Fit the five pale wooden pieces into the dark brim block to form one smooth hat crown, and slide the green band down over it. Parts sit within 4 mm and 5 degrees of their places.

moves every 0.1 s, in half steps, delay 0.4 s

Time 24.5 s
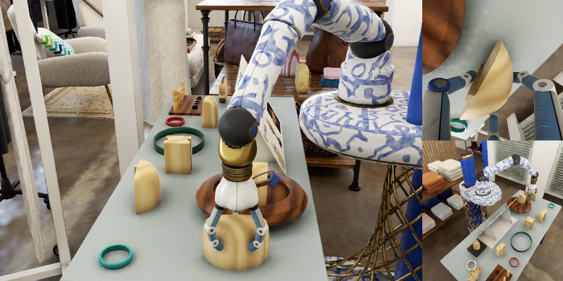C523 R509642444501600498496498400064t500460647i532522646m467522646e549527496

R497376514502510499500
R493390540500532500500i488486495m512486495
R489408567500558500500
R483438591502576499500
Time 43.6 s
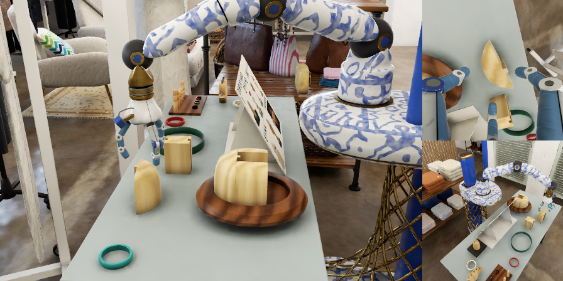C523 R457622512499600501448498586092t500446647i546527647m454527646e532530521

hold
R502524504t500504500i497498500m504498500
R502548506t500505500i496498500m505497500
R500564504t500505500i496498500
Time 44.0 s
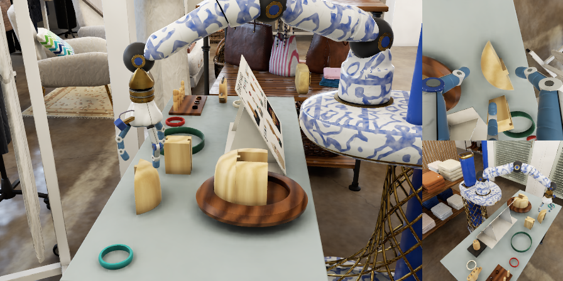C523 R457623512498600501448498586092t500446647i546527647m454527646e532530521

R498568501t500505500i496498500m504497500
R498556501t500505500i496498500m504497500
R499540503t500505500i496498500m504498500
R500520500t500505500i496497500m504498500
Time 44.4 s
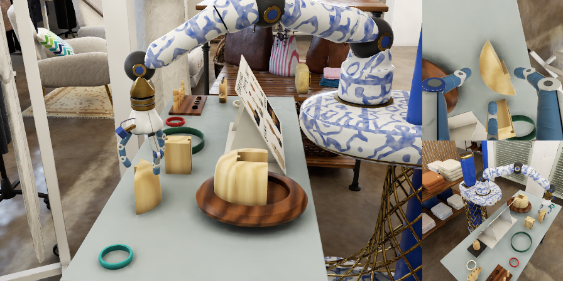C523 R457631512498600501448498586084t500450647i544525647m457525646e531532521

Rt500505500i496497500m504498500
R500500500t500499500i496497500m504498500
Ri495498500m504498500
Rt500504499i496498499
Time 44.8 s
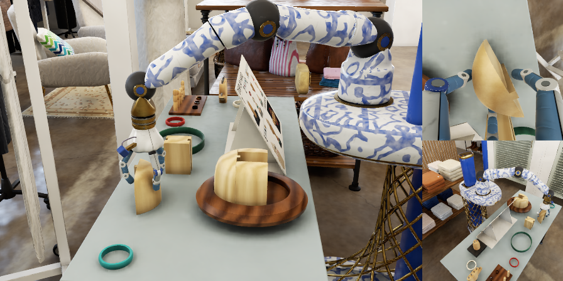C523 R457642513498600501448498585074t500456647i540523647m461522646e528540521

Rt500512498i489494497m511494497
Rt500517496i481490494m519490494
Rt500517496i479488493m521489493
Rm519492494
Rm519494495
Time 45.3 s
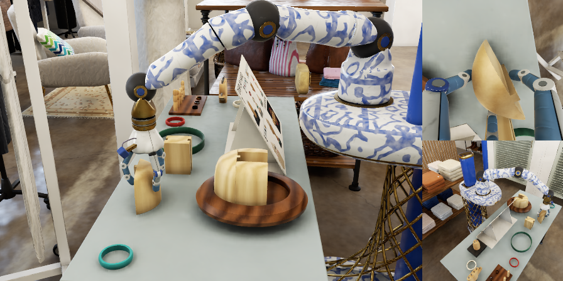C523 R457642512498600501448498586068t500457647i536520647m464520647e528541521

R501494502i480488494
R501474502m519495496
R500446500499500503500
R502416499i480487494m519496495
R502392499
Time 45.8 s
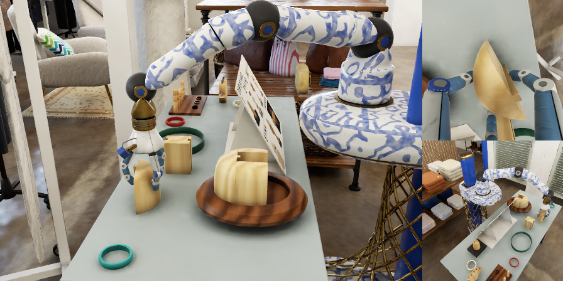C523 R457642512498600501448498585064t500460646i536521646m466517645e528541521

R506382498
R516382498
R548396491501502497500e550418486
R584416483501504497500t500512497i478487493m519496495
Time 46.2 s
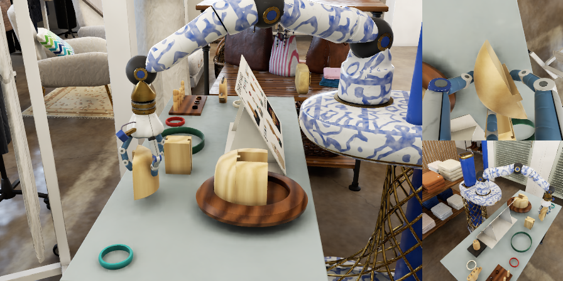C523 R457628512497600501448498586063t500461646i537521647m467518646e530533521

R607440477500506500500
R618460477
R624482475501504497500m518497495
R623496473501506497500
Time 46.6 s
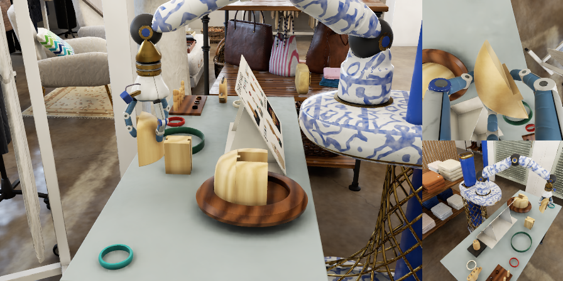C523 R464605511497600501449498586063t500462646i538521647m468518646e538516521

R622502476501506497500
R620504481501504497500
R621500483501504497500
R623496480501504497500
